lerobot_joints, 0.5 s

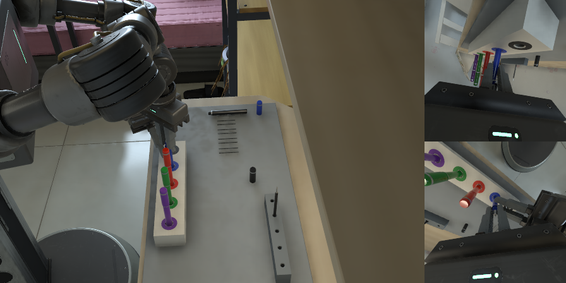R joints 123 29 -113 127 -68 20 149, 429 -196 1034, 0 1 -100, -60 80 0, 11. L joints 70 9 -80 114 -39 -32 89, 426 -185 994, 20 -85 -48, 97 23 0, 12. Torso joints 721. Base. Camera 382 -942 1742, 14 70 -70, 97 -24 -4
{"right_j1.pos": 123.4, "right_j2.pos": 29.4, "right_j3.pos": -112.8, "right_j4.pos": 126.8, "right_j5.pos": -68.0, "right_j6.pos": 19.6, "right_j7.pos": 148.8, "right_grip.pos": 10, "left_j1.pos": 69.9, "left_j2.pos": 8.6, "left_j3.pos": -80.4, "left_j4.pos": 113.6, "left_j5.pos": -38.7, "left_j6.pos": -32.0, "left_j7.pos": 88.8, "left_grip.pos": 10, "t1.pos": 720.8, "forward.pos": 0.0, "left.pos": 0.0, "turn_left.pos": 0.0}

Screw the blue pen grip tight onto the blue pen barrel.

{"right_j1.pos": 123.4, "right_j2.pos": 29.4, "right_j3.pos": -112.8, "right_j4.pos": 126.8, "right_j5.pos": -67.9, "right_j6.pos": 19.6, "right_j7.pos": 148.8, "right_grip.pos": 24, "left_j1.pos": 69.9, "left_j2.pos": 8.6, "left_j3.pos": -80.4, "left_j4.pos": 113.6, "left_j5.pos": -38.7, "left_j6.pos": -32.0, "left_j7.pos": 88.8, "left_grip.pos": 26, "t1.pos": 720.8, "forward.pos": 0.1, "left.pos": 0.0, "turn_left.pos": 0.0}
